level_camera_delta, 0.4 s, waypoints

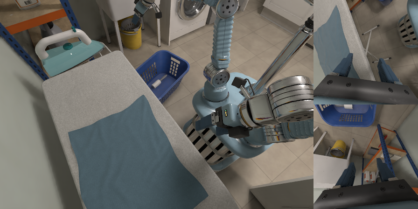R -110 524 861, -42 84 34, -49 11 -86, 60. L 152 468 195, -46 88 12, 89 46 -3, 70. Camera 1424, -2 86 51, 100 2 0

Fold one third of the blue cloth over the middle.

R493469467480512517500 L482500510510489502500
